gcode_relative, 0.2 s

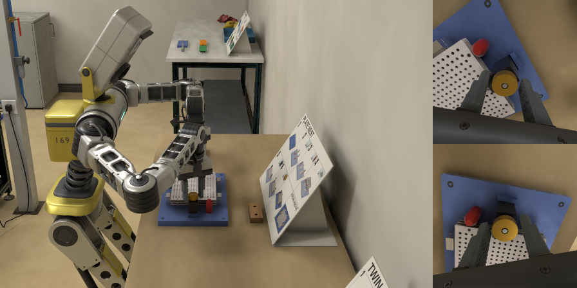R 353 -204 88, 0 0 -100, -92 -40 0, 41. L 353 40 89, 0 0 -100, 70 72 0, 41. Base. Camera 393 -1592 869, 2 92 -40, 100 -2 1

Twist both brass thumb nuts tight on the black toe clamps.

T1 G91 G1 X0.0 Y0.0 Z0.0 A0.0 B0.0 C22.0 S41.1
T2 G91 G1 X-0.3 Y0.2 Z-0.1 A0.1 B0.2 C21.8 S41.0
